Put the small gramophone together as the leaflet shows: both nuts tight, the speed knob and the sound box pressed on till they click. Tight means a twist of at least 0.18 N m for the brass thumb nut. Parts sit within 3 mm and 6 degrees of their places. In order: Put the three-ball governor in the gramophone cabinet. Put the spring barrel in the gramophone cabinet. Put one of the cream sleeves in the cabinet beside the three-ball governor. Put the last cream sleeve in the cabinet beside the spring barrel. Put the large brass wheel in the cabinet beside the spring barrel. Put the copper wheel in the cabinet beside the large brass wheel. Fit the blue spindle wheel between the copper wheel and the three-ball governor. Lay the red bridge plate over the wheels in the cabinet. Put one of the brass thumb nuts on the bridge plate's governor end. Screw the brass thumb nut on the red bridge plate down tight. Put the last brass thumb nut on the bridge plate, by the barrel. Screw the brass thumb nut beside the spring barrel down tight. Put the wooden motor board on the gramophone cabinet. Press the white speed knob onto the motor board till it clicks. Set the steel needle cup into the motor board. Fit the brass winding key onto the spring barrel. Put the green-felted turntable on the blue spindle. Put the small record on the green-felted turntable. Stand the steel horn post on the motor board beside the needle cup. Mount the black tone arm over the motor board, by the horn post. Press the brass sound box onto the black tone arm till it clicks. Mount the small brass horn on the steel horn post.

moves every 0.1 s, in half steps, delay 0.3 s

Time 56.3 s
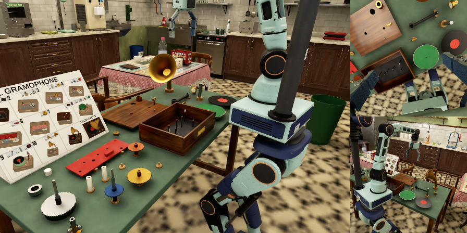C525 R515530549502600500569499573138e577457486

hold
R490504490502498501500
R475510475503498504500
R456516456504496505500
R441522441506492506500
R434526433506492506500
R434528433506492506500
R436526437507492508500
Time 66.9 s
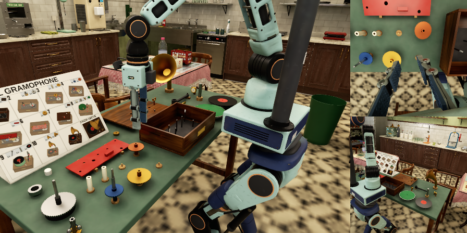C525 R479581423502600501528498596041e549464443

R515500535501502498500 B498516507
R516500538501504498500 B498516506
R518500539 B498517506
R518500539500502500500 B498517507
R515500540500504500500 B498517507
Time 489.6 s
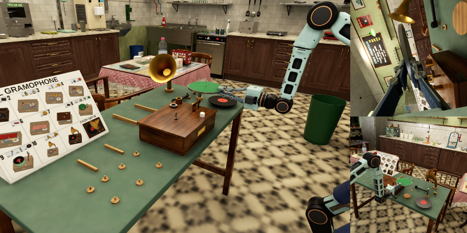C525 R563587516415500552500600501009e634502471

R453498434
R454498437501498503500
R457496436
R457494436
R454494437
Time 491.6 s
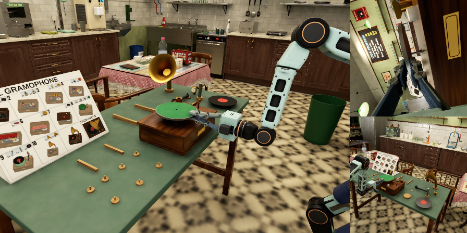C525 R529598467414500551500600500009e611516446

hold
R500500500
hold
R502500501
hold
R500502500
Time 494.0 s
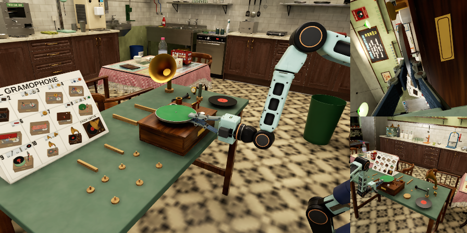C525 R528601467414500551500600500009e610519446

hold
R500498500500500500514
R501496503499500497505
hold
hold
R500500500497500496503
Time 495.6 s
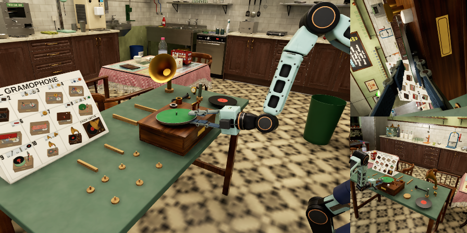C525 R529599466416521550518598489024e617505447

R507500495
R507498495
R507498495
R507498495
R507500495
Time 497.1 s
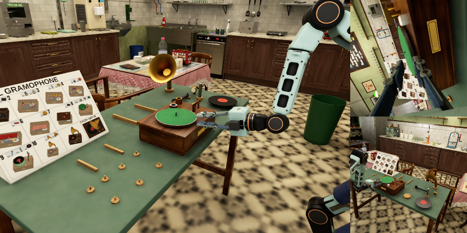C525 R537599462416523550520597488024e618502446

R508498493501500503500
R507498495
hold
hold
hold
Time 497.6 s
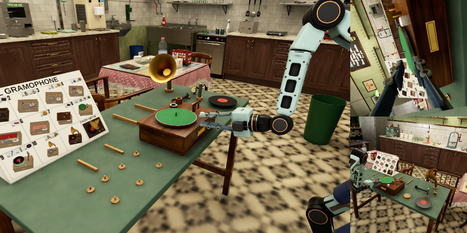C525 R539599460416522550519598489024e617502446

hold
hold
hold
R498502499
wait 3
R518502514502500501500
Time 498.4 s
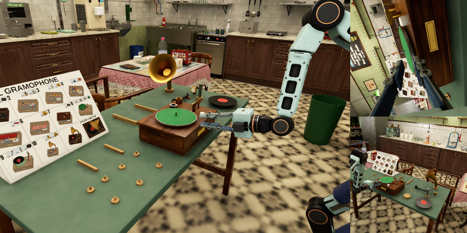C525 R540599460416521550518598489024e617503446

R537506529503500504503
R553508544503500506503
R562510558503502506495
R562514567503502506500
R554516572503500504493
R552516577501500503500
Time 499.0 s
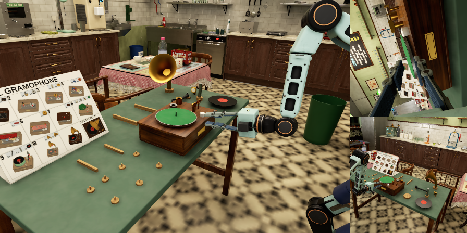C525 R547600466416519550516598491027e618504449

R552516577501500503500
R551516579503500504500
R548516580503500504496e518520539
R548518580
R548520580502502501500
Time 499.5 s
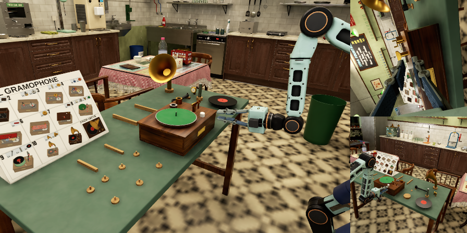C525 R562604486415515551512599492019e622508462

R549518578
R551520582501500503497
R549518578503500504500e524530540
R549520578
R545518576501500503500
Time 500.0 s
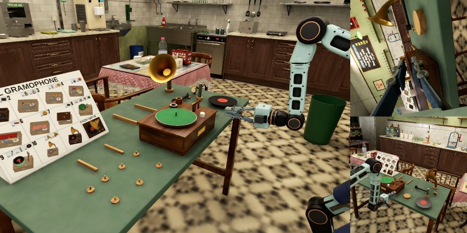C525 R576609508415512551510599494015e629514473

R549516578
R551518579502502501500e530530534
R551518579502502501503
R550518577501500503500
R552518573501500503497e534534530
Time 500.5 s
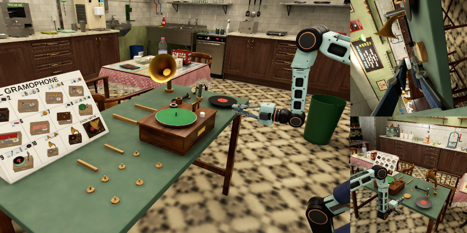C525 R589614530414509551507600495012e637523485

R548516576502502501500
R542516579
R541520581
R535522578e533538520
R514514555
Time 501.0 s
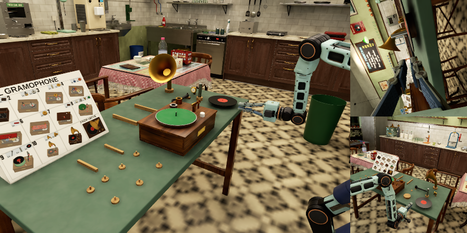C525 R603619551414506551505600497009e647532493

R492506528
R488500510
R495502502
hold
hold
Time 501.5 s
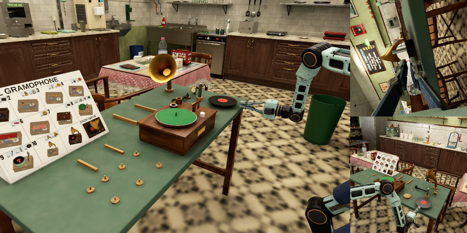C525 R609623568414506551505600497009e654540498

R498500499
R496502498
R494504499
R492504502
R493502505
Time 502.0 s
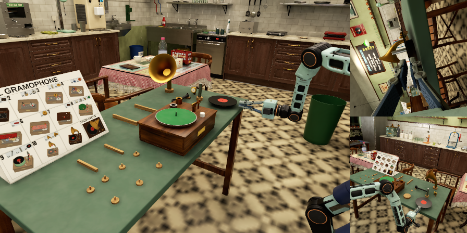C525 R608624568415506552506600497009e653540498

R493500505
R493500505
R491502504
R491502504
R490500506
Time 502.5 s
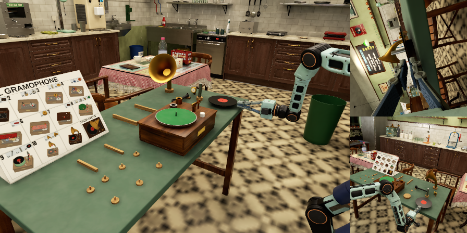C525 R606624569415506552506600497009e653541497

R490498506
R490500506
R492500507
R493500505
R494498503
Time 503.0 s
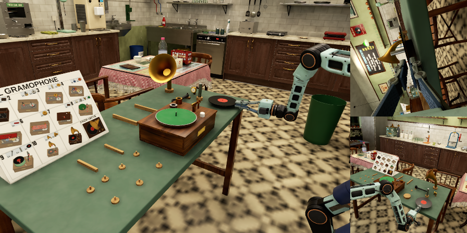C525 R603624570415506552506600497009e652541497

hold
hold
hold
R500500500501498503500
R500502500503498506491
R500504500503500506500
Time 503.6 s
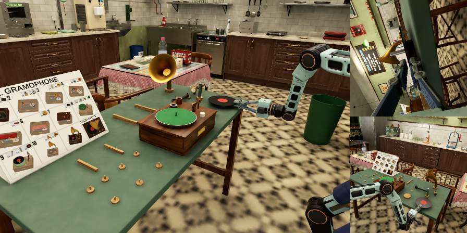C525 R602624571415506552506600497009e652542497

R500504500503500506500
R498504499
hold
hold
R500502500
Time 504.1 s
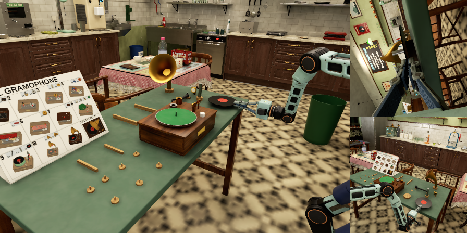C525 R602625571414501551501600499003e653546498

hold
hold
R500498500
R500496500
R500490500
R499484502
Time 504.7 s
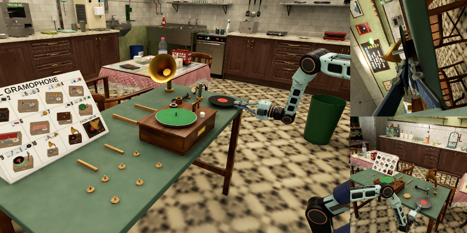C525 R601625571414500551500600500002e653546498

R497478501
R498472499
R495466493
R489456487
R482442479e480444482
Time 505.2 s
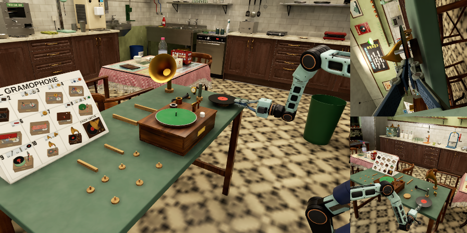C525 R601621571414501551501600499002e653543498

R477432472502500501500
R471432462
R465440454
R461452445
R461464438e472456467
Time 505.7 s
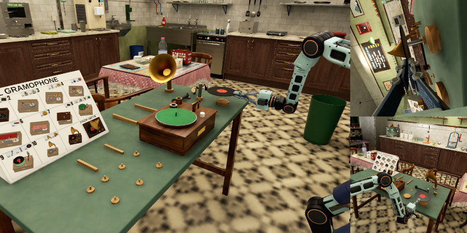C525 R597606565414501552501600500002e649529494

R461472436
R458474434
R457472436
R455472435
R453474434e476468460
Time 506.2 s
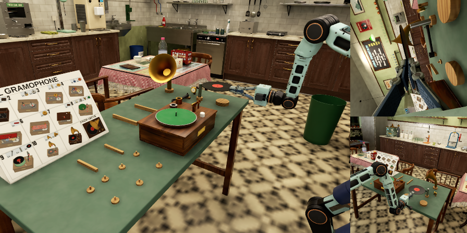C525 R586595549414501552501600500002e643513485

R453478434
R452482433
R454486433
R454492433
R453496434e471494464
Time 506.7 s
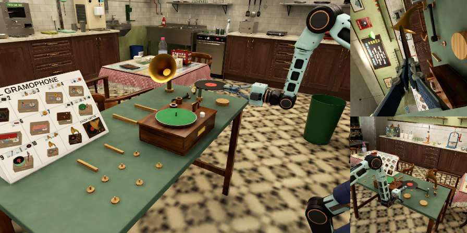C525 R574589531414501552501600500002e637504475

R451498431
R450500428
R450500428
R454502430
R455500431
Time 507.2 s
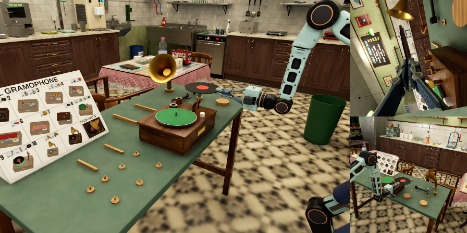C525 R560587512414501552501600500002e630501465

R454498430
R454498430e475502457
R453498427
R450498428
R451500431
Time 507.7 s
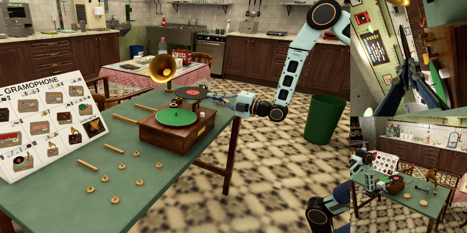C525 R547587492414501552501600500002e624501456

R450502428
R453508432
R464530449
R477552467
R489552483
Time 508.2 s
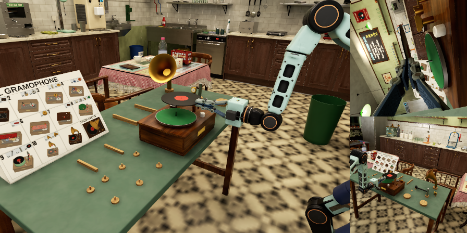C525 R534587472414501552501600500002e617503445

R498536495
R503516499
hold
R500500500
hold
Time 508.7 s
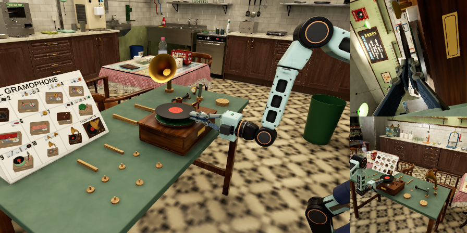C525 R529598466414501551501600500002e611514441

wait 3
R501500498
R501502498
hold
R500502500
hold
R500502500
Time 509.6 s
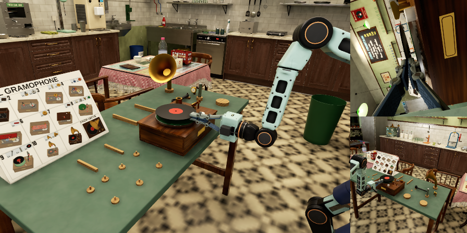C525 R529599466414501551501600500002e611515441

hold
R501502498
R501504498
R500504500
R500500500
R500498500
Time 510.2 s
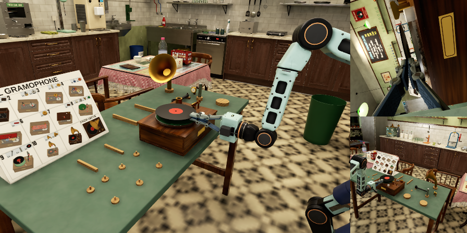C525 R529599466414500551500600500002e610516441

hold
hold
hold
hold
hold
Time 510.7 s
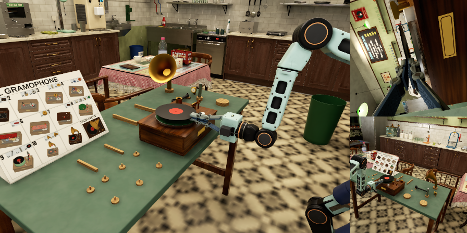C525 R529599466414501551501600500002e610515441

R498500499
hold
R499500497
hold
hold
R500502500
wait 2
R500502500
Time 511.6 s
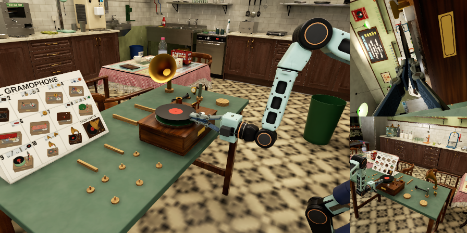C525 R529599465414501551501600500002e610516441

R500504500498500499500
hold
hold
R500500500500500500500
hold
hold
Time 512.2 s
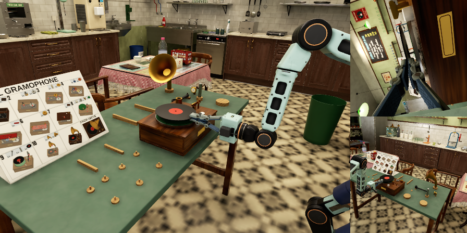C525 R529599466414500551500600500002e610516441

hold
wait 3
R500500500499500497500
hold
hold
hold
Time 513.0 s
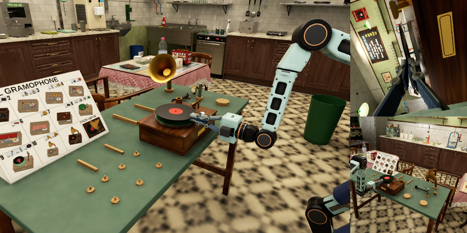C525 R529599466414500552500600500002e610516441

R497502501
hold
hold
hold
hold
hold
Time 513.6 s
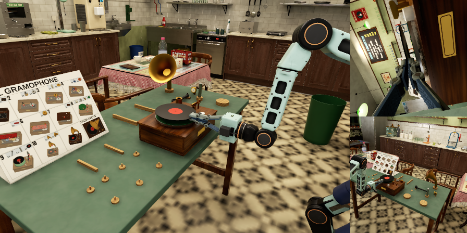C525 R529599466414501552501600500002e610516441

R497502501
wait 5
R500502500
R501502498
hold
hold
hold
R501500498
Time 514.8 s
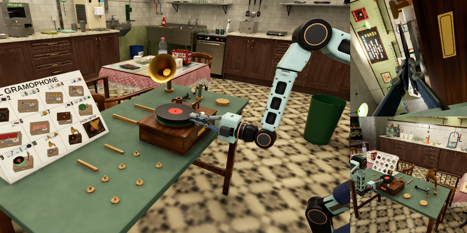C525 R529599466414500552500600500002e610516441

R503500499
R501502498
hold
hold
R501500498
hold
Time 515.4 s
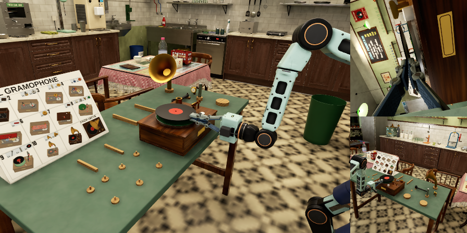C525 R529599465414500552501600500002e610516441

hold
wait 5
R503502499
hold
R502502501
hold
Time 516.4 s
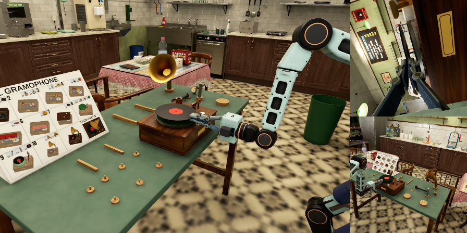C525 R529599465414501552501600500002e610516441

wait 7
R502502501
R503502504
hold
hold
R499500502
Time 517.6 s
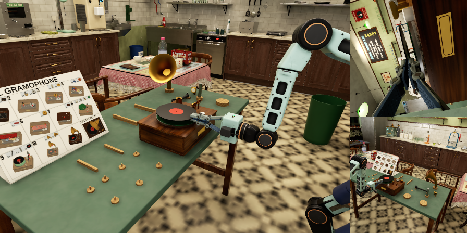C525 R530599465414500551500600500002e610516441

hold
hold
R498502499
hold
R498502499
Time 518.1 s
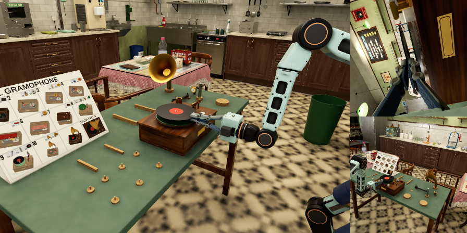C525 R530599466414501551501600500002e610516441

R498502499
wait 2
R501500503
hold
R503502504
R503502504
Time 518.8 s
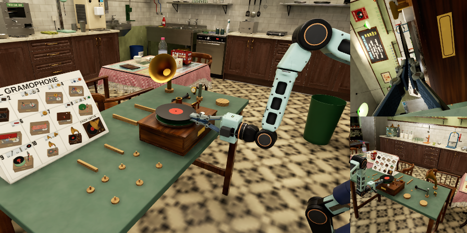C525 R529599465414500552500600500002e610516441

hold
hold
hold
R498500499
R496500498
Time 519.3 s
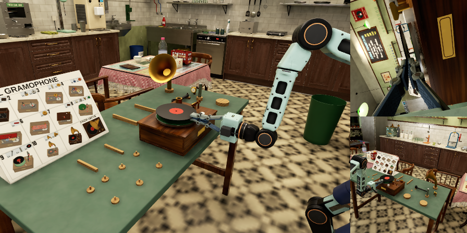C525 R530599466414500551500600500002e610516442

R495500497
R496502498
R496502498
hold
R499502502
hold
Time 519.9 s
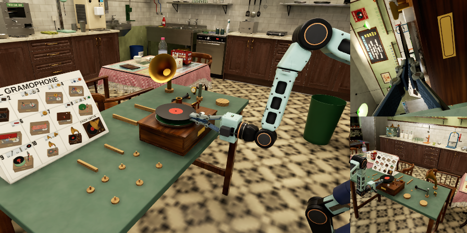C525 R529599466414501552501600500002e610516441

R503502504
R503500504
hold
R501500503
hold
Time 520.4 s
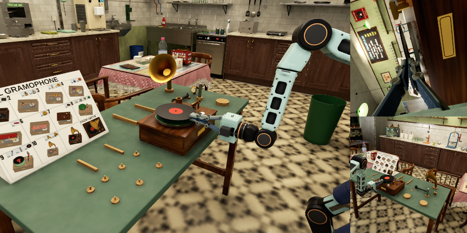C525 R529599466414500551500600500002e610516441

R499502502
R498502499
R496502498
R496500498
R496502498
hold
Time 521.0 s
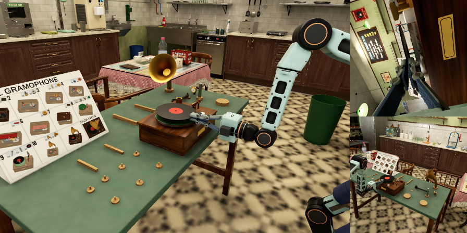C525 R529599466414501551501600500002e610516442

hold
hold
R500500500
R501500503
R502502505
R503502504
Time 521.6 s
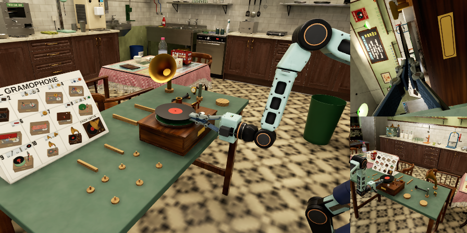C525 R529599466414500552500600500002e610516441

hold
hold
hold
hold
hold
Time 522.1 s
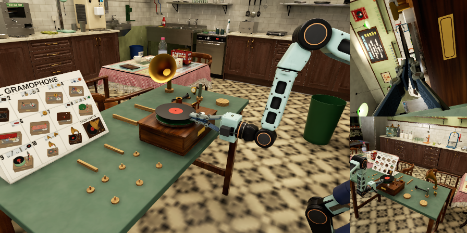C525 R529599466414500551501600500002e610516442

hold
R498500499
hold
hold
R501502498
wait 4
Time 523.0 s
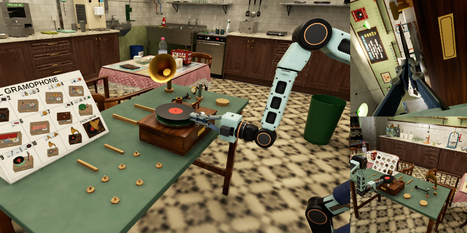C525 R529599466414501552501600500002e610516442

R501502498
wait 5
R500500500
hold
R501500498
hold
R497500501
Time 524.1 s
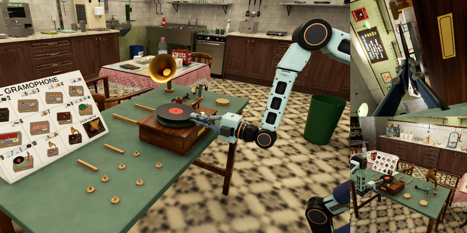C525 R529599466414500552501600500002e610516441

R496500503
R498500504
R501500503
R504500502
R504500500
